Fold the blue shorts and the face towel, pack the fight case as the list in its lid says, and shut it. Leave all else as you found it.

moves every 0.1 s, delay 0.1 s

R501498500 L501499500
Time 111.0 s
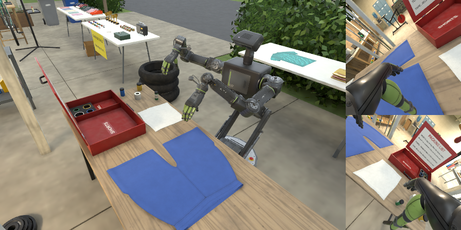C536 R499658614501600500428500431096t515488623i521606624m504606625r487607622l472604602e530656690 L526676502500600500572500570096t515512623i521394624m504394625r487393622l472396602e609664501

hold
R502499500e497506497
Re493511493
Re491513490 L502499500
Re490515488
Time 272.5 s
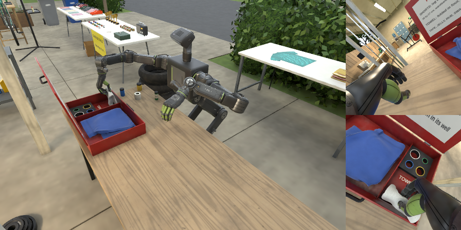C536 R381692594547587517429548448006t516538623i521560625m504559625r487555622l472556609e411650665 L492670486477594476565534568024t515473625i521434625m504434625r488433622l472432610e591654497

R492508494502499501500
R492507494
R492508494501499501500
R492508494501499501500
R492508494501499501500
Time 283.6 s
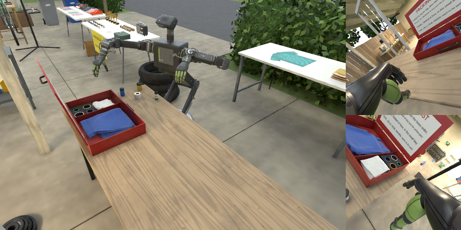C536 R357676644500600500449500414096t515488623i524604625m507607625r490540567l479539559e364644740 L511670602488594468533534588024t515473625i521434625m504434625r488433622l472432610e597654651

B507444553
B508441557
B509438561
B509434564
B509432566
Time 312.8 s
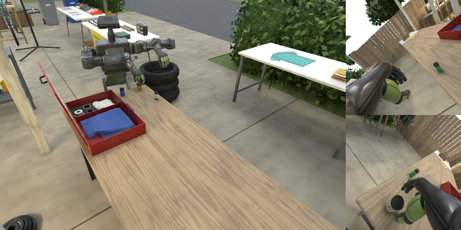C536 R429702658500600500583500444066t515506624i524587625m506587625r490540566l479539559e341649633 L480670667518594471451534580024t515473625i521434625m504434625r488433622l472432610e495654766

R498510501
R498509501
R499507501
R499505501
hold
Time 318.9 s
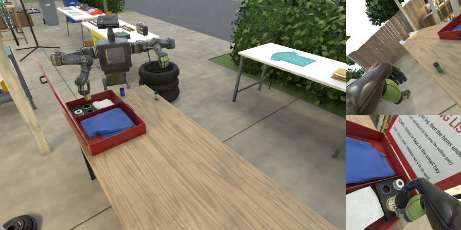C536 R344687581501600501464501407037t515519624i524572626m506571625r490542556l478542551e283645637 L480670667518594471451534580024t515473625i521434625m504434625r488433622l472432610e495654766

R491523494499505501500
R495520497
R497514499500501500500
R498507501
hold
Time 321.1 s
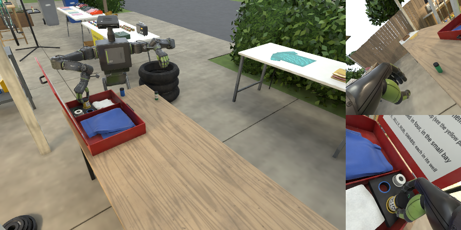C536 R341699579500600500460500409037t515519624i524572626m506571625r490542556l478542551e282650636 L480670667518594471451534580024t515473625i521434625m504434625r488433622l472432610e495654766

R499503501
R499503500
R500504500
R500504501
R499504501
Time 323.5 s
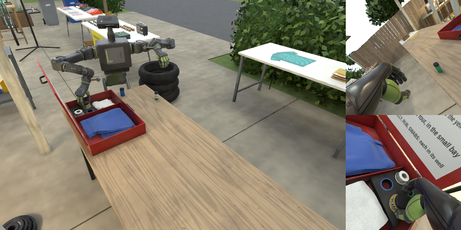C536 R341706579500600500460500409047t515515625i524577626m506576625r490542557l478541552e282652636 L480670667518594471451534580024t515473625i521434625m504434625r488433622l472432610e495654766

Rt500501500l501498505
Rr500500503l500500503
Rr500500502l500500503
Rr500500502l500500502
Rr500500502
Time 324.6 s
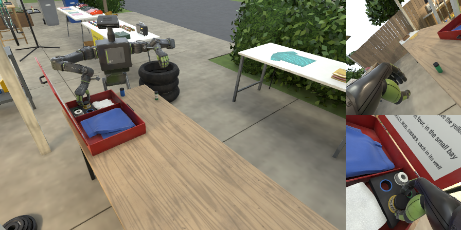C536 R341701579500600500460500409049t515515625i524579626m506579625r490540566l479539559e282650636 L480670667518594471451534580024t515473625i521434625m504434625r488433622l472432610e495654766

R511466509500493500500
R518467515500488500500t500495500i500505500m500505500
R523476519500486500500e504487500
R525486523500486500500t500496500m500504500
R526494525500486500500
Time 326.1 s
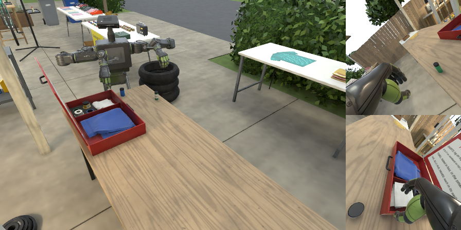C536 R382686617500600500530500404058t515511625i524584626m506583625r490540566l479539559e299642632 L480670667518594471451534580024t515473625i521434625m504434625r488433622l472432610e495654766

R525503526500485500500
R525508525500486499500e518501497
R522513522500487499500
R515516516500491500500
R509516510500495500500
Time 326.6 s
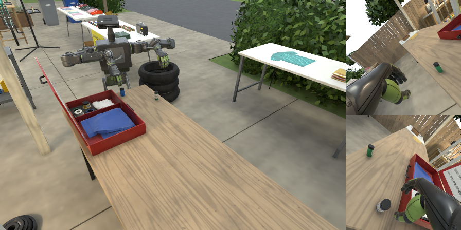C536 R395691630500600499553500415058t515510625i524584626m506583625r490540566l479539559e308644630 L480670668518594471451534580024t515473625i521434625m504434625r488433622l472432610e495654766

R504514505
R501511503500499499500
R500505502
hold
hold
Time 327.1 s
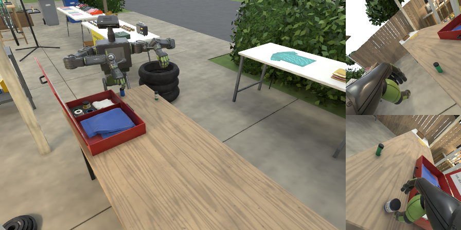C536 R397697632500600499556499417058t515510625i524584626m506583625r490540566l479539559e309647630 L480670667518594471451534580024t515473625i521434625m504434625r488433622l472432610e495654766

R499501500
R498504501
R498507501501500500500
R498508501
R498509501
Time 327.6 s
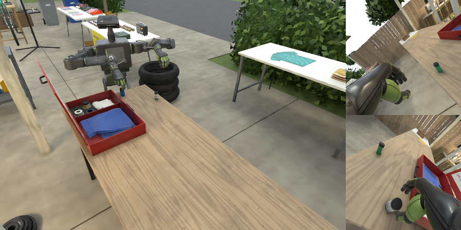C536 R397700632500600500556500417058t515510625i524584626m506583625r490540566l479539559e309649629 L480670667518594471451534580024t515473625i521434625m504434625r488433622l472432610e495654766

R499509502
R499509502
R498509502
R498507502
R498505501
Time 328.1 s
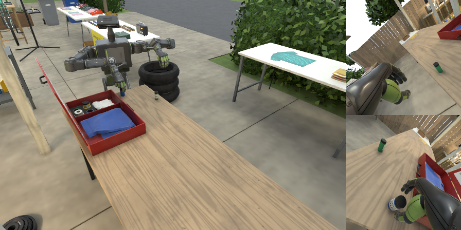C536 R397704633500600500556500417058t515510625i524584626m506583625r490540566l479539559e309652629 L480670667518594471451534580024t515473625i521434625m504434625r488433622l472432610e495654766

hold
hold
Rt500506500i500495500m500495500
hold
Rm500495500
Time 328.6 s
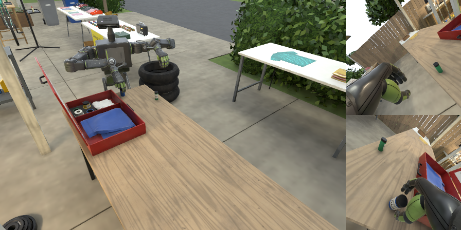C536 R397705633500600500556500417051t515514625i524580626m506580625r490540566l479539559e309653629 L480670667518594471451534580024t515473625i521434625m504434625r488433622l472432610e495654766

Rt500504500i500495500m500495500
Rt500504500i500495500m500495500
Ri500494500m500495500
Rt500504500i500494500m500495500
Rt500504500i500494500m500495500
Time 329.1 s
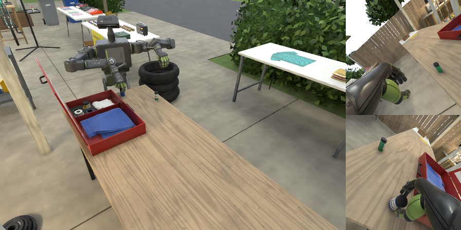C536 R397705633500600500556500417038t515519625i524573626m506573625r490540566l479539559e309653629 L480670667518594471451534580024t515473625i521434625m504434625r488433622l472432610e495654766

Rt500504500i500494500m500495500
Rt500505500i500494500m500495500
Rt500501500i500498500m500495500
Rt500502499i500497499m500499499
Rt501509498i499495498m500497498r500500499
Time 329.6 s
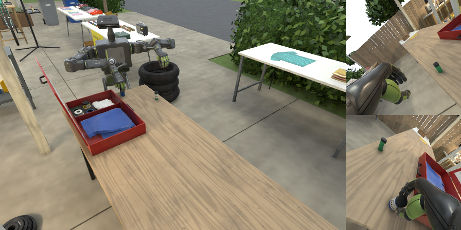C536 R397705633500600500556500417032t515521625i524568626m506567626r490540566l479539559e309653629 L480670667518594471451534580024t515473625i521434625m504434625r488433622l472432610e495654766

Rt501516497i499492498m500495498r500500497l500500497
Rt502520495i499491497m500492497
Ri499490498r500500497
Rr500500497l501500498
Rl501501498
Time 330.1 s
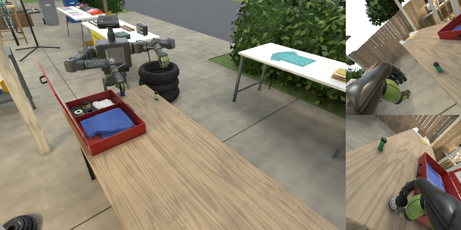C536 R397705633500600500556500417029t515524624i524568626m506567625r490540562l479540556e309653629 L480670667518594471451534580024t515473625i521434625m504434625r488433622l472432610e495654766

Ri498489497r500500497l501501498
Rr500500497l500500498
hold
Rt502518496r500501498l500500498
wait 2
R499494500r499501499l500501499
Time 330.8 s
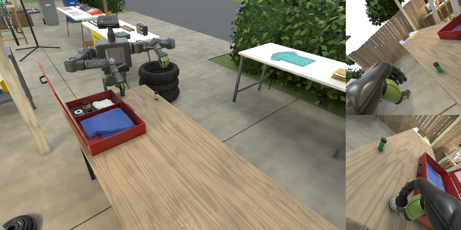C536 R397705633500600500556500417029t515523624i524567626m506567625r491541558l479540552e309653629 L480670667518594471451534580024t515473625i521434625m504434625r488433622l472432610e495654766

R499488500e501489501
R499480499500500500500
R499474498r500501499l500501499
R498467495500501500500
R497462492
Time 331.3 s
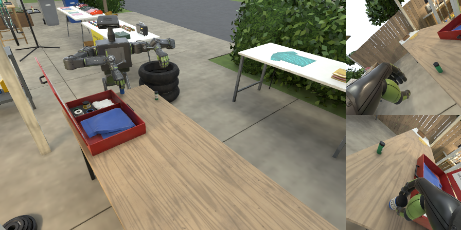C536 R397696632500600500556500417029t515523624i524567626m506567625r490542556l478542551e308646630 L480670667518594471451534580024t515473625i521434625m504434625r488433622l472432610e495654766

R493459488500503501500
R489461483500504500500
R486472480500505500500
R484483478500506500500e488493503
R483491475500507500500e487495503
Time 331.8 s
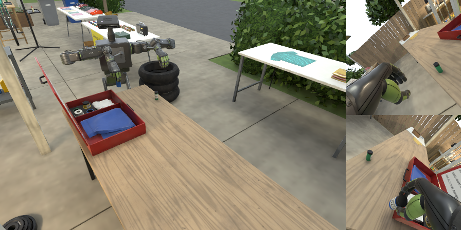C536 R392679623499600500550501413029t515523624i524567626m506567625r490542556l478542551e303639632 L480670667518594471451534580024t515473625i521434625m504434625r488433622l472432610e495654766

R482496472500507500500
R479498470500508500500
R477498468499508500500
R476498466499508500500
R475498465500508500500
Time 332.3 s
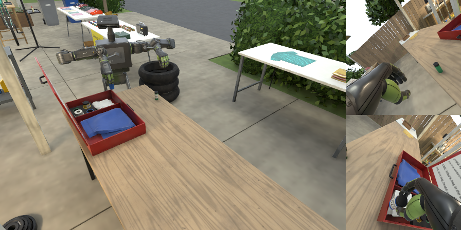C536 R382677607499600500537500407029t515523624i524567626m506567625r490542556l478542551e295640633 L480670667518594471451534580024t515473625i521434625m504434625r488433622l472432610e495654766

R475498465500508500500
R475498466499508500500e489501503
R475499467499508500500e491499503
R475499468499508500500
R475501468500508500500t503518495m499493498r500501500
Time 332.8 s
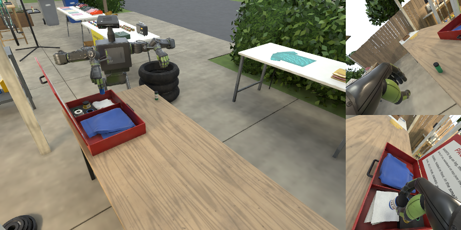C536 R370677589499600500524500403029t515523624i524567626m506567625r490542556l478542551e291641634 L480670667518594471451534580024t515473625i521434625m504434625r488433622l472432610e495654766

R474505467500508500500
R473509468499508500500
R474513470499508500500
R479516475500507500500
R484518481500506500500
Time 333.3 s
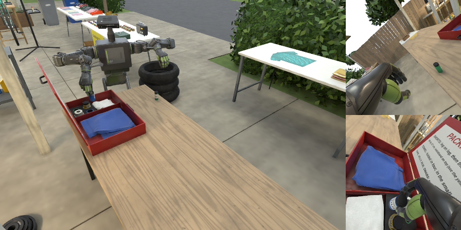C536 R356682570499600501508501400029t515523624i524567626m506567625r490543556l478542551e288645634 L480670667518594471451534580024t515473625i521434625m504434625r488433622l472432610e495654766

R490521488499505500500
R493523492e498508500
R496520496e498507500
R498514499e499504500
R499507501
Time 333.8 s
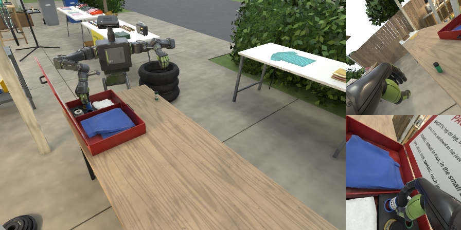C536 R352693565499600500502500400029t515523624i524567626m506567625r490543556l478542551e288649634 L480670667518594471451534580024t515473625i521434625m504434625r488433622l472432610e495654766

hold
hold
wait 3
R500498500
hold
R500498501
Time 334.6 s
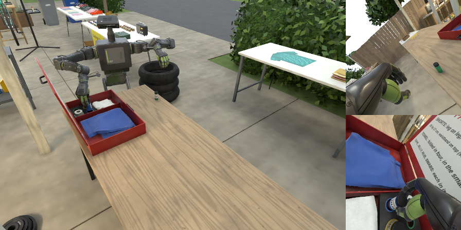C536 R352695565499600500502500400029t515523624i524567626m506567625r490543556l478542551e288649634 L480670667518594471451534580024t515473625i521434625m504434625r488433622l472432610e495654766

hold
hold
R499499501500501499500t501518496m501493498
R500501501
R500504500
R500505500
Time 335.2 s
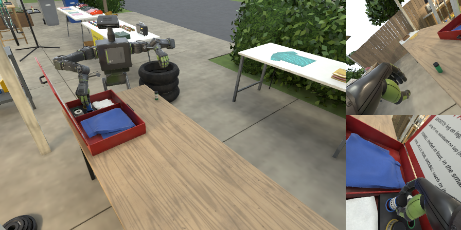C536 R352695565500600500502500400029t515523624i524567626m506567625r490543556l478542551e288650634 L480670667518594471451534580024t515473625i521434625m504434625r488433622l472432610e495654766

R499504501
R499504501
R499505501
R499505501
R499504501
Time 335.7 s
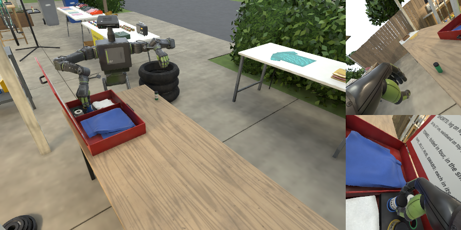C536 R352698565500600500502500400029t515523624i524567626m507567625r490543556l478542551e288651634 L480670667518594471451534580024t515473625i521434625m504434625r488433622l472432610e495654766

R499504501
R500504501
R500504500
R500504500
R499504501
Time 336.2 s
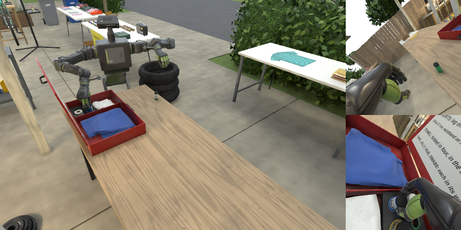C536 R352701565500600500502500400029t515523624i524567626m507567625r490543556l478542551e288653634 L480670667518594471451534580024t515473625i521434625m504434625r488433622l472432610e495654766

R499504501
R499504501
R499504501
R499504501
R500504500
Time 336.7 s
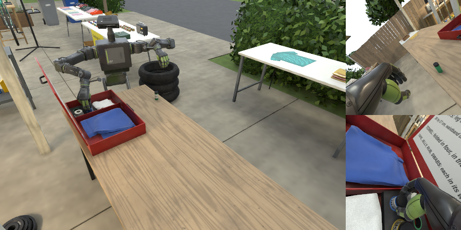C536 R352704565500600500502500400029t515523624i524567626m507567625r490543556l478542551e288654634 L480670667518594471451534580024t515473625i521434625m504434625r488433622l472432610e495654766

R499499501
R499498501t503518495
hold
hold
hold
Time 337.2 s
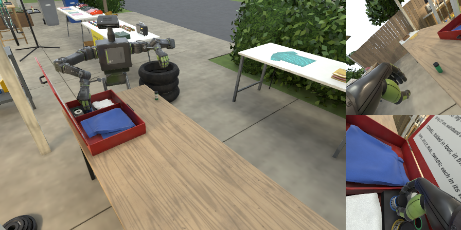C536 R352704565500600500502500400029t515523624i524567626m507567625r490543556l478542551e288654634 L480670667518594471451534580024t515473625i521434625m504434625r488433622l472432610e495654766

hold
Rt503517497i498490498m499494498
R500499500t501508499i499496499m500497499
Rt500499500i500501500m500501500
Rt500497500i500502500m501503500
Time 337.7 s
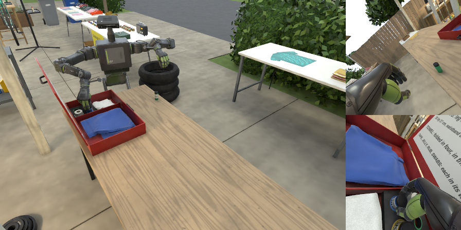C536 R352704565500600500502500400029t515523625i524567626m506567625r490543556l478542551e288654634 L480670667518594471451534580024t515473625i521434625m504434625r488433622l472432610e495654766

Rt500496500i500504500m500505500
Rt500494500i500508500m500508500r500498502l500499501
Rt500496500i500506500r500499504l501498505
R499499501t500499500m500503500r500497505l500498504
Rr500499507l501498504
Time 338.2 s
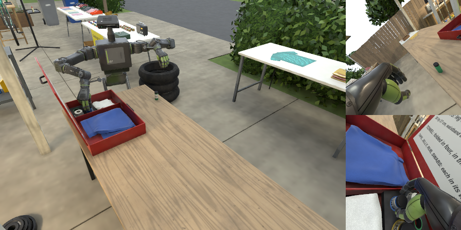C536 R352704565500600500502500400044t515517625i524575626m507576625r490541559l479540553e288654634 L480670667518594471451534580024t515473625i521434625m504434625r488433622l472432610e495654766

Rt500502500l500499504
Rl501499504
Rr500500502l500500503
hold
hold
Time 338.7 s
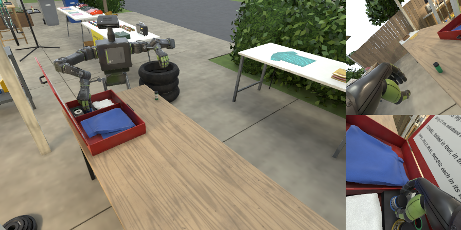C536 R352704565500600500502500400042t515518625i524576626m507575625r490540566l478539559e288654634 L480670667518594471451534580024t515473625i521434625m504434625r488433622l472432610e495654766

R499496501
R499491501
R499483501
R499476501
R501469502
R504463504500498500500
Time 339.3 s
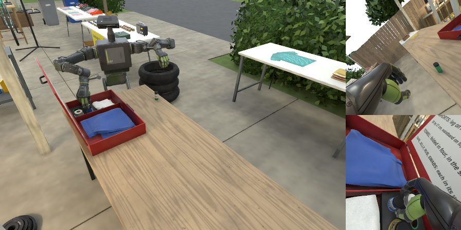C536 R352698565500600500502500400042t515518625i524576626m507575625r490540566l478539559e288652634 L480670667518594471451534580024t515473625i521434625m504434625r488433622l472432610e495654766

R509463507500497500500
R515468509500496500500t500498500i500501500m500502500e509484499
R518480511500494500500t500495500i500505500m500505500
R519491511500492500500
R520498511500491500500
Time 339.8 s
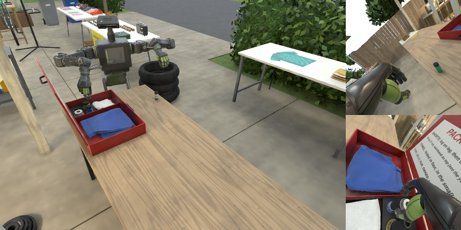C536 R359681569500600500510500400047t515516625i524578626m507578625r490540566l478539559e292644633 L480670667518594471451534580024t515473625i521434625m504434625r488433622l472432610e495654766

R522500512500491500500
R524499513500491499500
R525498514500490499500
R527499515500490500500
R528499515500491500500e515496497
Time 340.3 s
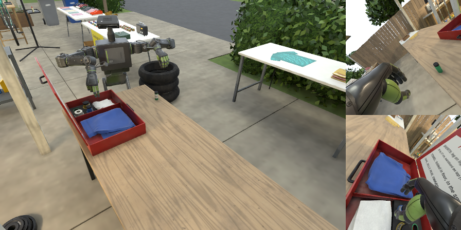C536 R372681576500600500527500404052t515514625i524580626m507580625r490540566l478539559e297645632 L480670667518594471451534580024t515473625i521434625m504434625r488433622l472432610e495654766

R530499515500491500500
R531499516499490500500
R533499517500490500500
R535499517500491499500
R537499518500491499500
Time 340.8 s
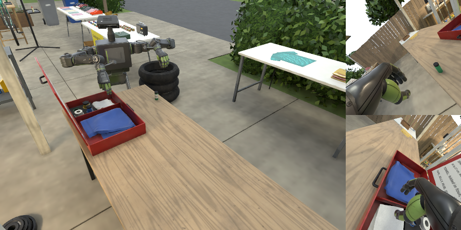C536 R390681584500600500544500410052t515514625i524580626m507580625r490540566l478539559e308644630 L480670667518594471451534580024t515473625i521434625m504434625r488433622l472432610e495654766

R538499519500490500500e527497499
R540499520500490500500e530496500
R541498520500491500500e533499501
R539499519500492499500e532500502
R534499517499493499500e529499503
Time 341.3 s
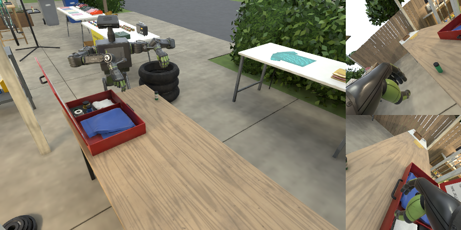C536 R412681594500600500559500419052t515514625i524580626m507580625r490540566l478539559e324643630 L480670667518594471451534580024t515473625i521434625m504434625r488433622l472432610e495653766

R526499513499494500500e522499504
R518498510500496500500
R509499506500498499500
hold
R499499501
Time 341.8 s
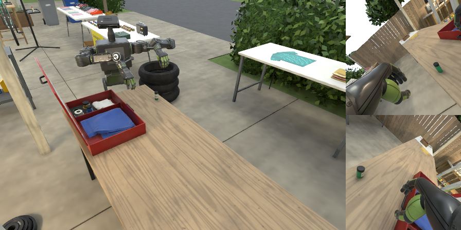C536 R423681600500600500565500424052t515514625i524580626m507580625r490540566l478539559e331643632 L480670667518594471451534580024t515473625i521434625m504434625r488433622l472432610e495654766

hold
hold
B500500507
B500500523
B500500538
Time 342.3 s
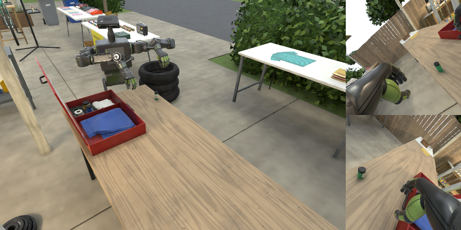C536 R427681601501600500567499426052t515514625i524580626m507580625r490540566l478539559e334643631 L482670671519594471449534579024t515473625i521434625m504434625r488433622l472432610e494654770

B500500542
B500500533
B500500516
hold
hold
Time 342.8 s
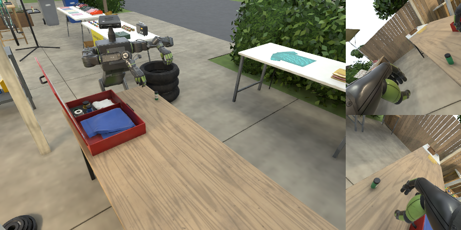C536 R439681608500600500574499433052t515514625i524580626m507580625r490540566l478539559e344643629 L487670682521594473442534574024t515473625i521434625m504434625r488433622l472432610e490654782

hold
hold
hold
R503499502
R508499503500499500500
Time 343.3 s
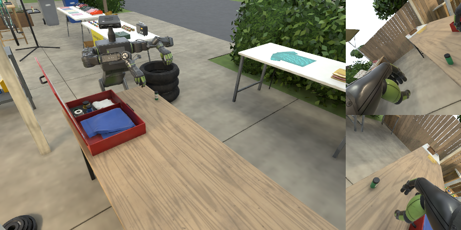C536 R440681608501600500574499433052t515514625i524580626m507580625r490540566l478539559e345643629 L487670682521594473442534574024t515473625i521434625m504434625r488433622l472432610e490654782

R514500506500498500500
R519500508500497500500
R523501510500497500500
R525502511500497500500
R525504510500496500500
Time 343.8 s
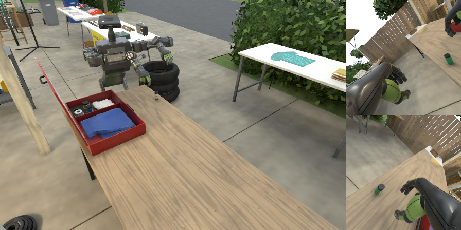C536 R451682612500600500577500436052t515514625i524580626m507580625r490540566l478539559e356644634 L487670682521594473442534574024t515473625i521434625m504434625r488433622l472432610e490654782

R523505509500496500500
R521505508499496499500
R519506508499496499500
R516509506500497500500
R515512505500497500500
